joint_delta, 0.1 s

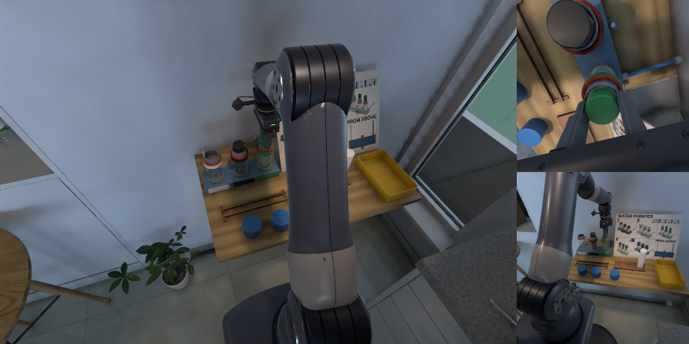R joints 8 44 67 0 69 83, 591 -74 159, 0 0 -100, 100 -1 0, 37. Torso joints 547. Base. Head -17 50. Camera 15 130 719, 62 -19 -76, -30 -95 0

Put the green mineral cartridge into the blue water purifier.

R500499499500502500519 B500500500
